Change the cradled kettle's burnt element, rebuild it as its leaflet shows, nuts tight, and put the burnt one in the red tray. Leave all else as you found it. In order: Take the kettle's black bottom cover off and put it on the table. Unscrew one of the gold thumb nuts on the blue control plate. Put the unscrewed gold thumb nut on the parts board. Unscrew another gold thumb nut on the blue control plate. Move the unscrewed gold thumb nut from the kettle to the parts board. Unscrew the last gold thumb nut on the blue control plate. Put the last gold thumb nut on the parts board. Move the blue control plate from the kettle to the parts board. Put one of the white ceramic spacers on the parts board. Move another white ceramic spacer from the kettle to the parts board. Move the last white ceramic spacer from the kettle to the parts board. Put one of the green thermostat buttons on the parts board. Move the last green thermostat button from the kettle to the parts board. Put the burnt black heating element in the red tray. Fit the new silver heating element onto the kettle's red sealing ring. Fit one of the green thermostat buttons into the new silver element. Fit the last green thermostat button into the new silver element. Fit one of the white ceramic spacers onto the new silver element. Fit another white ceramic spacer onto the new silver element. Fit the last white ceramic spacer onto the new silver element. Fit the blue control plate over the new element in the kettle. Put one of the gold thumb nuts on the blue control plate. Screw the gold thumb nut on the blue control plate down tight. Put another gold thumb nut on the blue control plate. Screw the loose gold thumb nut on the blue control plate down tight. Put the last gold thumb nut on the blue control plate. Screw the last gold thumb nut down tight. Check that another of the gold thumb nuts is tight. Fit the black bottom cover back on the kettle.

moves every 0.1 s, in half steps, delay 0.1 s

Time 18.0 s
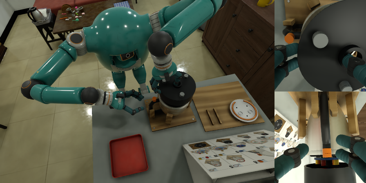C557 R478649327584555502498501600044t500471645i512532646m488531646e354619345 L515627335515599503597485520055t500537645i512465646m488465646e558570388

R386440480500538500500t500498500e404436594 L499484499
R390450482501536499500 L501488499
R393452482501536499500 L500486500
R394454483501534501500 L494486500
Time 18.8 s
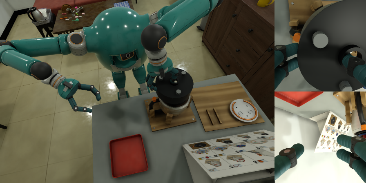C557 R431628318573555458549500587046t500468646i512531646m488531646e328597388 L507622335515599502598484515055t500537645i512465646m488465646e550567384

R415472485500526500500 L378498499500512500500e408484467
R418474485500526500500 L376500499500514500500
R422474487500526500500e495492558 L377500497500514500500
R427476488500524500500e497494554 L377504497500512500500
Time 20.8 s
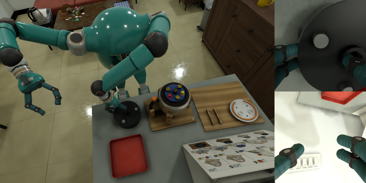C557 R398618312553554435577500564046t500468646i512531646m488531646e326592412 L451682333516599496596484477055t500537645i512465646m488465646e506593359

hold
Lt500468490i500526493m500527493
Lt500489498i500509499m500509499
Lt500501500i500499500m500499500
Lt500501500i500498500m500498500
Lt500502500i500496500m500496500
Lt500503500i500496500m500496500
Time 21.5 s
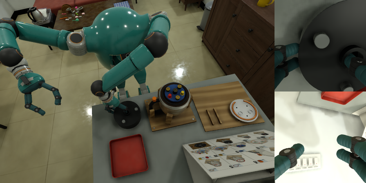C557 R398618312553555435577500564046t500468646i512531646m488531646e326592412 L451683333516599496596484476060t500541645i512464646m488464646e506593359

Lt500505500i500493500m500493500
Li500495500
Lt500502500m500496500
L500500500
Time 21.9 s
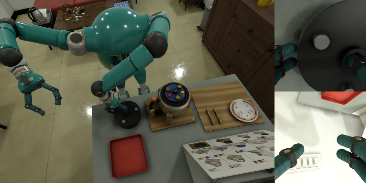C557 R398618312553554435577500564046t500468646i512531646m488531646e326592412 L451683333516599497596484477070t500545645i512458646m488458646e505594359

L500498500
L500490500
L500480500
L500468500
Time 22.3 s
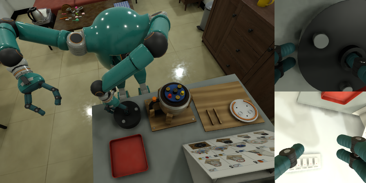C557 R398618312553554435577500564046t500468646i512531646m488531646e326592412 L451682333516599497596483477071t500545645i512457646m488456646e505593359

L500458500t500495500i500505500m500505500
L500448500t500487500i500512500m500512500
L500438500500502500500i500512500m500512500
L501416499500512503500t500488500i500512500m500512500e514454520
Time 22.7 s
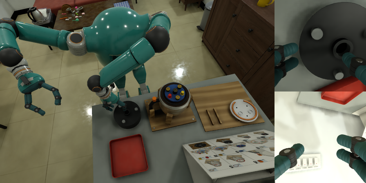C557 R398618312553554435577500564046t500468646i512531646m488531646e326592412 L451672333516599496596484476057t500538645i512464646m488463646e507588361

L501394499501526504500t500489500i500512500m500512500
L511382500501548504500t500489500i500511500m500512500
L525384503503566506500t500489500i500511500m500512500
L552396505506576506500t500496499i500503499m500503499
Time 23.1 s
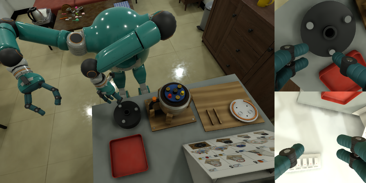C557 R398618312553554435577500564046t500468646i512531646m488531646e326592412 L453649334511599493586487452030t500524645i512477646m488477646e512578366

L579414506507578504500t500483494i500513496m500512496
L600446508507578504500t500498500i500501500m500502500
R506502500500498500500t500501500 L614476511507576504500t500486495i500511497m500512497
R528508506500490500500t500505499i500497500m500497500 L622494512508576503500t500505503i500498502m500498502
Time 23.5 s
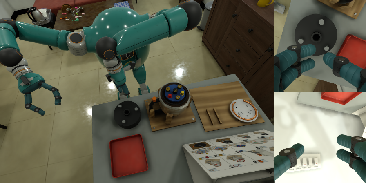C557 R399618312554554436577500564046t500468646i512531646m488531646e326592411 L474633336502600493539493408011t500513643i512485645m488486645e541576372

R554516515500480500500t500501500i500500501m500499500 L622498512510578502500t500493498i500506499m500505499
R573522521499472501500i500499500m500499500 L622500510510578499500t500507503i500496502m500495502e596530541
R586526522499468501500 L620502511510578499500t500505502e586530545
R597530522501464501500 L612502511509578497500e573530543
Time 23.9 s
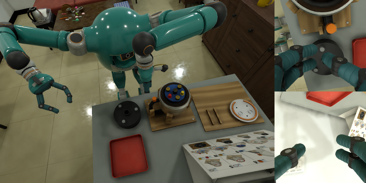C557 R414622316565554447563501578043t500470645i512530647m488530646e326594402 L501632339500600499482499402012t500514644i512486646m488485646e563583381

R604534524501460501500 L600504508509576497500m500498501e556526537
R610536524500458500500 L573508506507568496500
R614540522499456499500 L547512505506554497500
R616542521500456500500 L521510502503532497500
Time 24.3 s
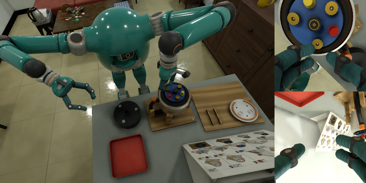C557 R438630322578555469536501593043t500469646i512530646m488530646e330600380 L518634341502600503438504422016t500517645i512484646m488483647e572588387

R616544518500456500500
R613544515500458500500e568548383 L500500500
R609546514501460499500e576548395
R600544511500462500500
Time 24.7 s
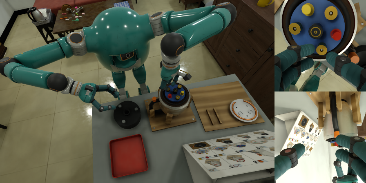C557 R463640326584554496504500600043t500469646i512530646m488530646e344611354 L519634341503600503434505425016t500517645i512484646m488483647e573588387

R589546508500466500500
R576540504499472499500
R562534501499478499500
R534520500500486500500
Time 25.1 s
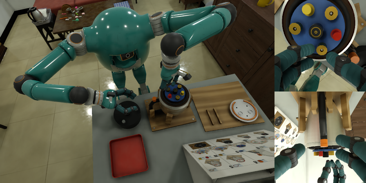C557 R478648328583554514483501599043t500469646i512530646m488530646e357620343 L519635341503600503434505425016t500517645i512484646m488483647e573588387

hold
hold
hold
hold
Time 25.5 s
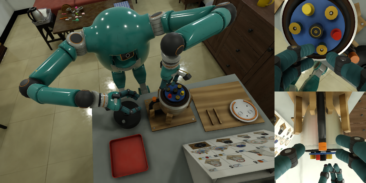C557 R481649328582554517479501598043t500469646i512530646m488530646e362624340 L519634341503600503434505425016t500517645i512484646m488483647e573588387

L501500499
R508506500
R523516503e518498490
R537526506
R545532509500502500500
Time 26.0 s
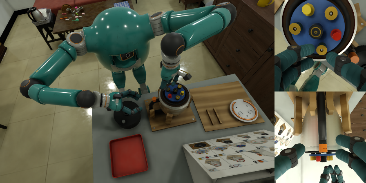C557 R484652329582554517480501598043t500469646i512530646m488530646e366624338 L519634341503600503434505425016t500517645i512484646m488483647e573589387

R549536508
R549536508
R547534508
R540530506
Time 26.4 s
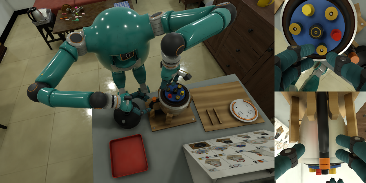C557 R495659330582554516480500598043t500469646i512530646m488530646e375628335 L519634341503600503434505425016t500517645i512484646m488483647e572589387

R527520505500502500500e526498492
R511508503e513494496
hold
hold
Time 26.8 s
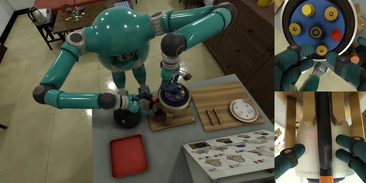C557 R500663331582554516481500598043t500469646i512530646m488530646e378628334 L519635341503600503434505425016t500517645i512484646m488483647e573589387

hold
R500500500t500505500i500495500m500495500
hold
Rt500505500i500495500m500495500
Rt500505500i500495500m500495500
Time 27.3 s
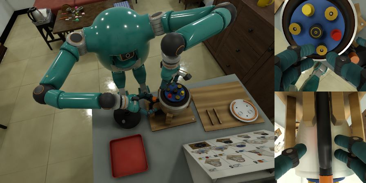C557 R500663331583554516481500598037t500473646i512527646m488527646e378628334 L519634341503600503434505425016t500517645i512484646m488483647e573589387

Rt500505500i500495500m500495500
Rt500505500i500495500m500495500
Rt500505500i500495500m500495500
Rt500505500i500495500m500495500
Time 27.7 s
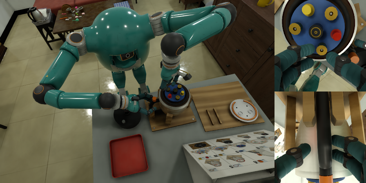C557 R500663331583554516481500598026t500478645i512521646m488521646e378628334 L519634341503600503434505425016t500517645i512484646m488483647e573589387

Rt500505500i500501500m500495500
Rt500505500i500501500m500495500
Rt500505500m500499500
Rt500505500m500501500
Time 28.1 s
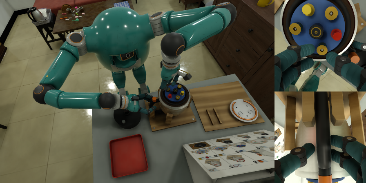C557 R500663331582554516481500598017t500485645i512520647m488517647e378628334 L519634341503600503434505425016t500517645i512484646m488483647e573589387

Rt500505500
Rt500505500
Rt500505500
Rt500501500i500499500m500498500
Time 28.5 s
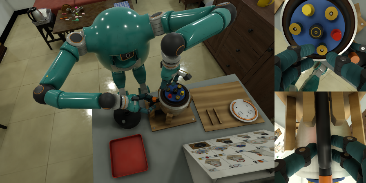C557 R500663331583554516481500598012t500490646i512521647m488518647e378628334 L519634341503600503434505425016t500517645i512484646m488483647e573589387

Rt500513493i500488496m500487495
Rt500526482i500477490m500476489
Rt500535473i500470485m500469483
Rt500526480i500477489m500476487
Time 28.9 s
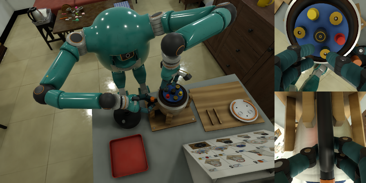C557 R500664331582554516481500598000t500502640i512509642m488508643e378628333 L519635341503600503434505425016t500517645i512484646m488483647e573589387

Rt500523483i500481492m500478489
R492492500500500500500t500522485i500482491
R492494500t500522484m500479489
Rt500523484i500481490m500478488
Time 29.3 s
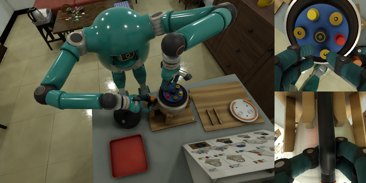C557 R501664331582554516481500598000t500503640i512507643m488506643e379628333 L519635341503600503434505425016t500517645i512484646m488483647e573589387

Rt500523483
Rt500524483
R490498498i500480490
Rt500524482i500480489
Rt500524482
R489498500m500478488
hold
Rm500477487
Rt500525481i500479489
hold
R490498498
R492498497i500479488
R493498499
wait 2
L489500500
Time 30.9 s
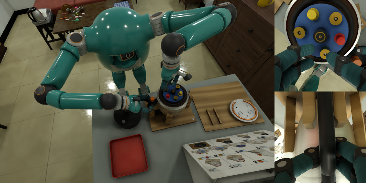C557 R501664331582554516481500598000t500504641i512506643m488505644e379629333 L519635341503600503434505425016t500517645i512484646m488483647e572589387

L483498500501502499500
Rm500477486 L486498500
Rt500524482 L493500501500500500500
hold
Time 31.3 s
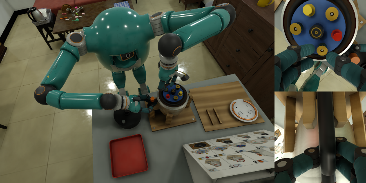C557 R501664331582554516481500598000t500504641i512506643m488505644e379629333 L517635340504600504433505426016t500517645i512484646m488483647e571588386

Rm500476486
hold
Rt500524482m500476485
L497498500
Ri500479488
Rt500524483
Rm500475484
hold
Rt500527478i500478488
L496508499
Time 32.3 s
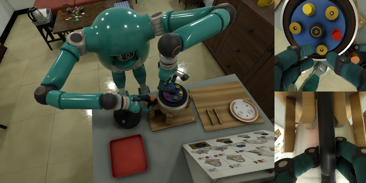C557 R501664331582554516481500598000t500504641i512506643m488504644e379629333 L517634341503600504433505425016t500517645i512484646m488483647e571588386

L493522499
L492532500
Rm500474483 L494534500
L497526500
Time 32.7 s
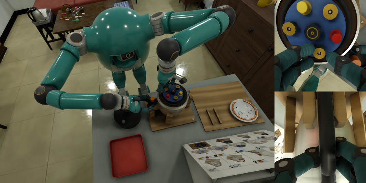C557 R501664331582554516481500598000t500504641i512506644m488504644e379629333 L515640340504600504434505425016t500517645i512484646m488483647e571590385

hold
Lt500501501
Lt500498501i500499500m500504500
Lt500497501m500505500
Lt500496500m500505500
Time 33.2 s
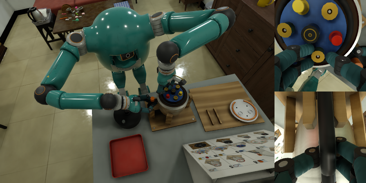C557 R501664331582554516481500598000t500504641i512506644m488504643e379629333 L515641340503600503433505425016t500516645i512483646m488484647e571591384

Lt500495500m500505500
Lt500495500m500500499
R492496497 Lt500494498i500505499m500506498
Lt500480489i500516494m500517492
Lt500469479i500527488m500528486
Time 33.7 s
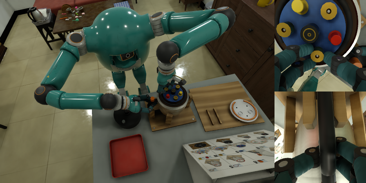C557 R501664331582554516481500598000t500504641i512506644m488504643e379629333 L515641340503600503433504425009t500512645i512483646m488488647e571591384

Lt500466476i500529485m500527485
Li500530484m500522488
Li500532483m500513493
Lt500471479i500530485m500508495
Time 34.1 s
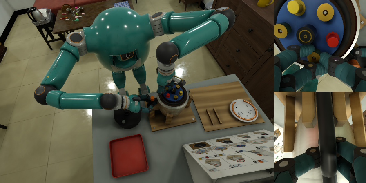C557 R501664331582554516481500598000t500506641i512505644m488503643e379629333 L515642339503600503433505426000t500506642i512484646m488509637e571591384

Rm500475485
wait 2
Rm500475484 Lt500474482i500527487m500505497
Lt500487493i500517494m500493503
Lt500505502i500504500m500480508
Lt500511503i500499501m500476509
Lt500511503
Lm500477508
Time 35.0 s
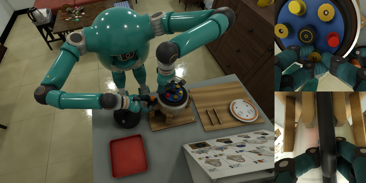C557 R501664331582554516481500598000t500506641i512505644m488503643e379629333 L515641340503600503433505426001t500512644i512483647m488504639e571591384

Lt500506502m500474509
Lt500505502m500471510
L504504504501494499500t500505502i500502499m500467510
Ri500478487 L506502503501486499500t500506502i500503499m500464510
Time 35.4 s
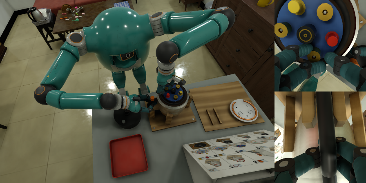C557 R501664331582554516481500598000t500506641i512505644m488503643e379629333 L515641339503600503434504425007t500515645i512481647m488501639e571591384

L507504504503484500500m500461510
Rm500476485 L507506504i500506498m500459510
L507508504503496497500t500501501m500457510
Lt500498499i500509497m500454509
